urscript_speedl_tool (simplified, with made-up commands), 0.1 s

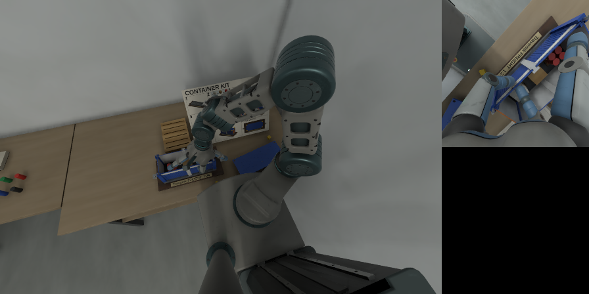R -95 665 271, -18 98 -7, -27 2 96, 9, tips 0 -14 157, 120 0 142, 0 14 157, -120 0 141. Base. Head -17 62. Camera 785, 0 88 47, 100 0 0

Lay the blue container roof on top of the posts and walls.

speedl(in_tool([0.003, -0.006, -0.171, 0.00, 0.00, 0.00]), a=5)
rq_move(240)
set_thumb([0.000, 0.000, 0.000])
set_index([0.000, 0.000, 0.000])
set_middle([0.000, 0.000, 0.000])
set_ring([0.000, 0.000, 0.000])
set_base([0.000, 0.000, 0.00])
set_head([0.00, 0.00])
